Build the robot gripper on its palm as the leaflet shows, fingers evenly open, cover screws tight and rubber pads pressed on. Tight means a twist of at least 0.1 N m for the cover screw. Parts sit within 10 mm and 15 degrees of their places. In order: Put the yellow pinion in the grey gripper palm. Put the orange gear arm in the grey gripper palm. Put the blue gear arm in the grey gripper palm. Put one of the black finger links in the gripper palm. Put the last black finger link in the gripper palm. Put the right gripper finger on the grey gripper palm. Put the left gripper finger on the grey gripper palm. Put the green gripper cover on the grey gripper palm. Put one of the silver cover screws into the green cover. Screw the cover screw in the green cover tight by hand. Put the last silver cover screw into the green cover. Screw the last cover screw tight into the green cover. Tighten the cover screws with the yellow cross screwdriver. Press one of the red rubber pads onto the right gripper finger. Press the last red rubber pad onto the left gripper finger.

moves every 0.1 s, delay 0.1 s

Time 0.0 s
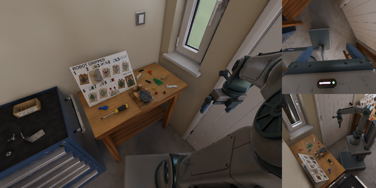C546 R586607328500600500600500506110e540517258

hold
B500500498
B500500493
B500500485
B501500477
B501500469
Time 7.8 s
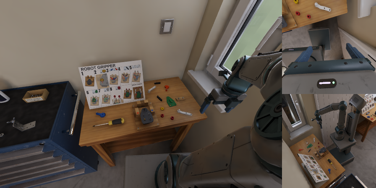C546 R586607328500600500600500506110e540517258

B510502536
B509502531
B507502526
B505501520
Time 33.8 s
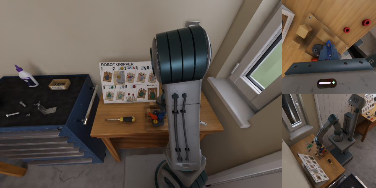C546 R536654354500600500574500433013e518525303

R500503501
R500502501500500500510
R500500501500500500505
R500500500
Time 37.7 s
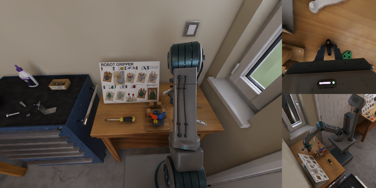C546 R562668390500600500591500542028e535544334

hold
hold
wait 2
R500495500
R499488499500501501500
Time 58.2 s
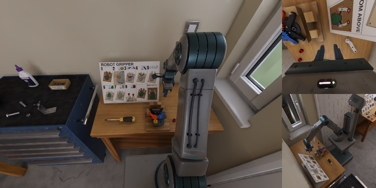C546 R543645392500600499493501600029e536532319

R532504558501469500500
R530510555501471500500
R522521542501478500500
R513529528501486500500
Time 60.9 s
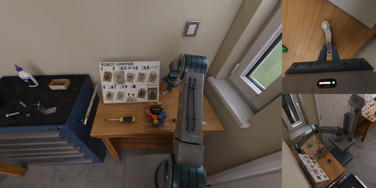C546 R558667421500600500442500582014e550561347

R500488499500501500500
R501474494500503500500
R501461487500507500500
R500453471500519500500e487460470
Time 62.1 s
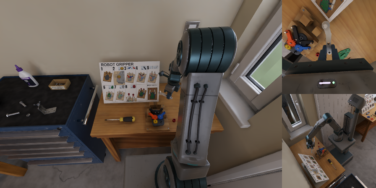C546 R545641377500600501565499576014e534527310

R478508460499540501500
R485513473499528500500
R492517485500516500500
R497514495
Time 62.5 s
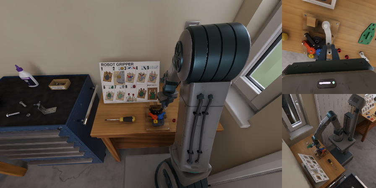C546 R537645362500600501594500534014e530523300

R499507499
hold
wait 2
R501501500
R501502500500501500500
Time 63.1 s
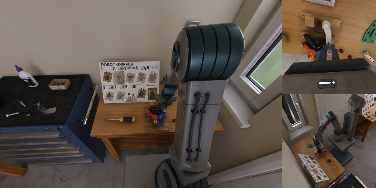C546 R537648361500600501595500531014e529523301

R501502501
hold
R500502500
hold
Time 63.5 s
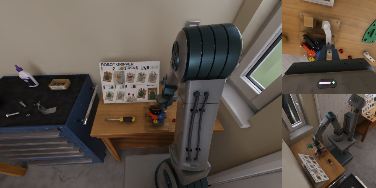C546 R537649361500600501595500530014e529524302

R500502500
R500502500
R500503500
R500503500
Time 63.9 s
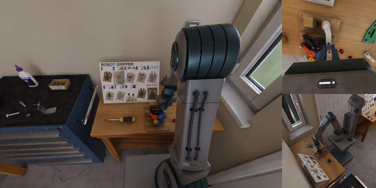C546 R537649361500600501595500530014e529524303

R500504500
R500505500
R500504500
R500503500
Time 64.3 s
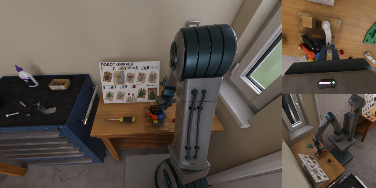C546 R537651361500600501595500530014e529525304

R500502500500500500510
R500501500500500500504
hold
hold
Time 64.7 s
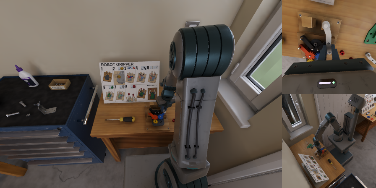C546 R537652361500600501595500530014e529525305

hold
hold
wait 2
R501495500
R502489500500499500500
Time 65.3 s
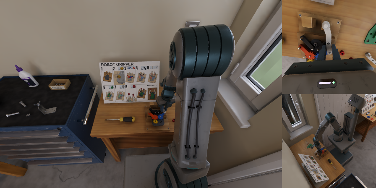C546 R537652361500600501595500530018e529525305

R508481498500497500500
R517476495500494500500
R532481492500489500500
R546490488500485500511
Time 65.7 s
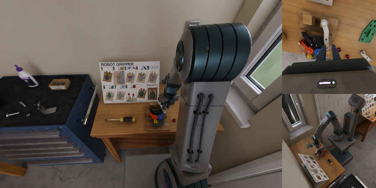C546 R541645360500600501594500535018e531522298

R555497486499482500500
R558499485499480500500
R559501485500479499500
R559501485500480499500
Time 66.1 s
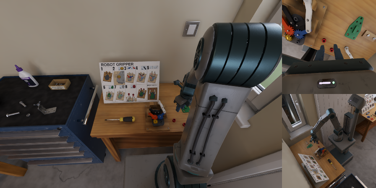C546 R563642355499600500581501558029e539521296

R560501485500480499500
R558503486500480499500
R551514488500482499500e521510518
R541525490500486500500
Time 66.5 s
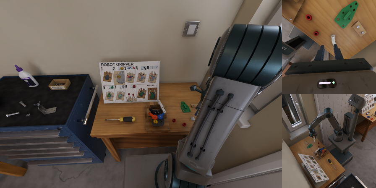C546 R589643348500600500560500580029e548523299

R525531494500491500500
R512531497500496499500
R503521499
R500509500
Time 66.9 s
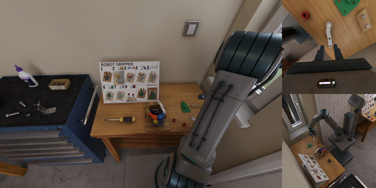C546 R601655345499600500548500588029e557529309

R500502500
hold
hold
R500502500
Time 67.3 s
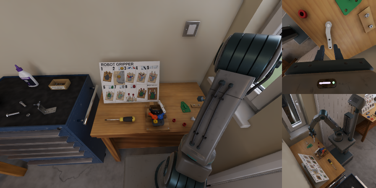C546 R602658345500600500548500588029e558530310

R501505500500499500500
R502512501
R502517502
R501518501
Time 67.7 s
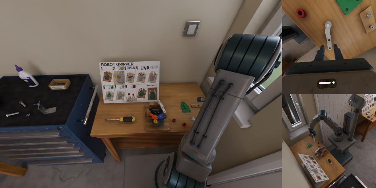C546 R602660345500600500547500588029e560531312

R501516500
R500511500
R500505500
hold
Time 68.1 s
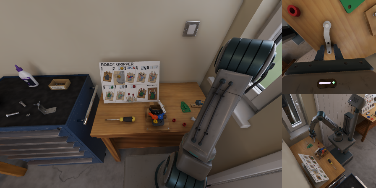C546 R603667346500600500547500588029e563535316

hold
R500500500500500500471
hold
hold
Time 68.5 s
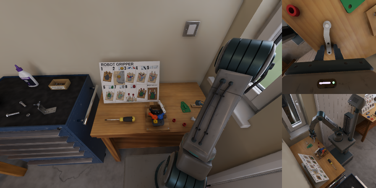C546 R603667346500600500547500588024e564535316

hold
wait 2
R500495500
R499487500
R496474500500501500500
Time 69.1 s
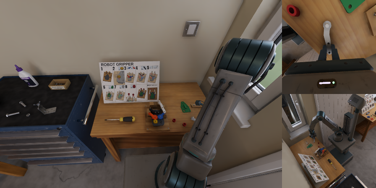C546 R603667346500600500547500588014e563534315

R491462501500503500500
R477455504500510500500
R462456506500516500500
R449467508500521500500
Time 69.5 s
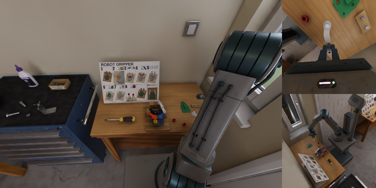C546 R597652346500600500554500584014e554527306

R443480509499524501500
R441491510499525501500
R439498510500526501500
R439500510500526501500
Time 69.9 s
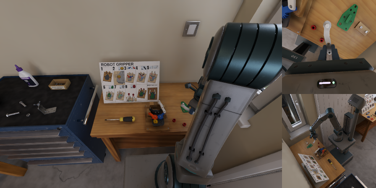C546 R574641350501600500579500562014e541521295

R439500510500526501500
R440500510500526501500
R440500510500526500500e479501501
R440500510500526500500
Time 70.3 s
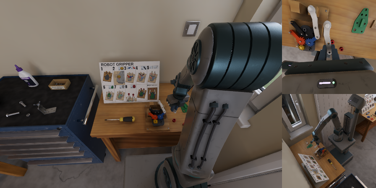C546 R547641354500600500596500527014e534520292

R441501510500525501500
R449504509500522501500
R458509507500518501500
R473514505500512501500
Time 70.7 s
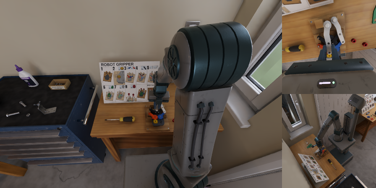C546 R522642358501600500600499491014e524522295

R488516502500506500500
R497511501
R499505500
hold
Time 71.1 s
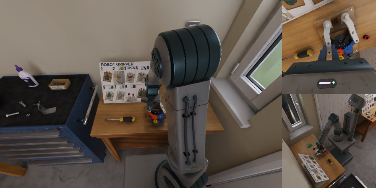C546 R514648360501600500598499479014e519524299

hold
hold
R501500500
R501501501
hold
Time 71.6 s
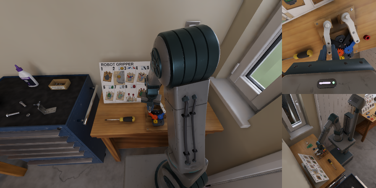C546 R514648360500600500598500479014e519524300

R500501501
R500501500
R500502500
R500502500
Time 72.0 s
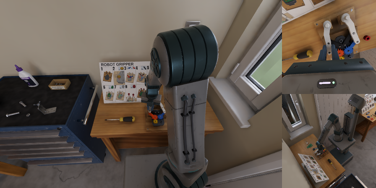C546 R514649360500600500598500479014e519524301

R500502500
R500503500
R500503500
R500504500
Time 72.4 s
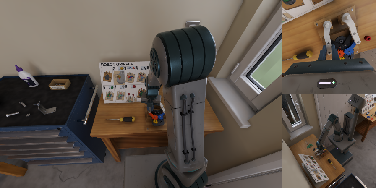C546 R514650360500600500598500480014e519525301

R501505500
R501504500
R500503500
R500502500500500500510
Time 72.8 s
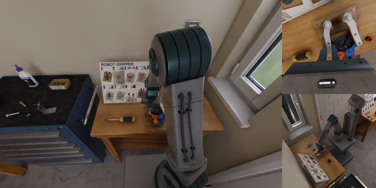C546 R515652360500600500598499480014e518525303

R500501500500500500504
R500500500
hold
R500499500
